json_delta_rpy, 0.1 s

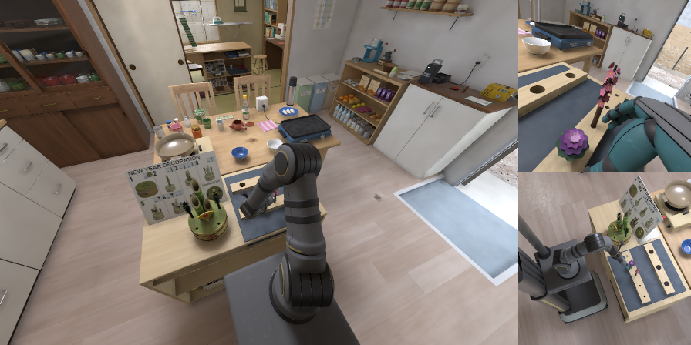R 441 -60 125, 44 4 -90, 8 -100 0, 69, tips 13 -2 105, 18 81 106, 4 80 106. Base. Camera 14 129 848, 63 -25 -73, -36 -93 0

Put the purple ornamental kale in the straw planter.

{"arm": {"position": {"x": 0.8, "y": -0.5, "z": -1.1}}}
